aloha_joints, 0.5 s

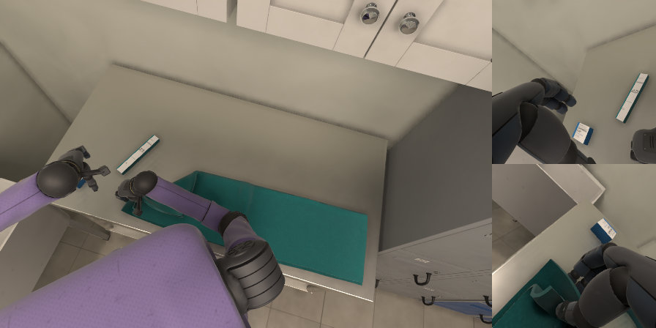R joints 25 12 -38 94 27 -71 -5, 454 -57 30, -5 -4 -100, 71 70 -6, 21, tips 18 22 106, 26 58 108, 7 58 108. L joints 83 11 -78 101 46 -99 82, 477 -11 277, 0 0 -100, -100 0 0, 83, tips 17 11 104, 26 -92 107, 7 -92 107. Torso joints 489. Camera 20 -188 1034, 34 -26 -91, -48 -87 7
[1.442, 0.195, -1.358, 1.769, 0.799, -1.722, 1.426, 1.00, 0.017, 0.011, 0.104, 0.026, -0.092, 0.107, 0.007, -0.092, 0.107, 0.435, 0.211, -0.666, 1.635, 0.476, -1.243, -0.091, 0.25, 0.018, 0.022, 0.106, 0.026, 0.058, 0.108, 0.007, 0.058, 0.108, 0.489]

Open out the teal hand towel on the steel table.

[1.441, 0.196, -1.358, 1.770, 0.798, -1.722, 1.426, 1.00, 0.017, 0.011, 0.104, 0.026, -0.092, 0.107, 0.007, -0.092, 0.107, 0.478, 0.213, -0.711, 1.596, 0.491, -1.215, -0.061, 0.75, 0.017, 0.001, 0.104, 0.026, 0.076, 0.106, 0.007, 0.076, 0.106, 0.489]
